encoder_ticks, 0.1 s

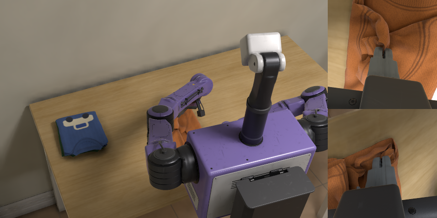R joints 67 40 73 121 -108 -39 -87, 308 40 33, -4 64 -77, -4 76 64, 2. L joints 72 -8 87 43 -92 -107 91, 601 11 47, 21 38 -90, 5 -93 -37, 2. Torso joints 790. Base. Camera -710 537 1466, 67 -24 -70, -31 -95 3
2811,2498,2873,3427,821,1604,1056,2,2868,1953,3040,2535,1004,836,3081,2,790,0,0,2048

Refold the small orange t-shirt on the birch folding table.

2800,2507,2872,3425,808,1628,1038,0,2862,1937,3029,2514,993,847,3077,0,790,0,0,2048
